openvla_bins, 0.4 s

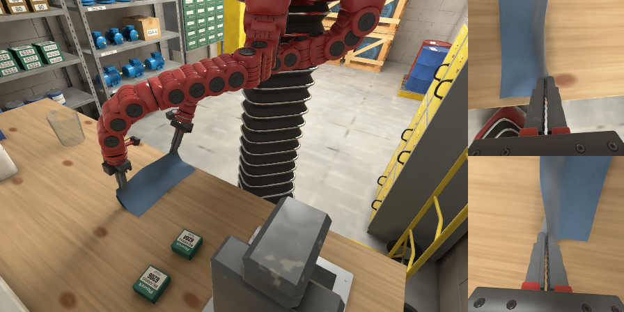R -380 106 840, -15 73 67, 83 46 -31, 3. L -249 -21 1008, -36 89 29, -84 -45 32, 3. Camera 1583, 2 -79 -62

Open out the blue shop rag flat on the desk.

134 119 135 127 129 126 11 136 119 135 126 126 130 11
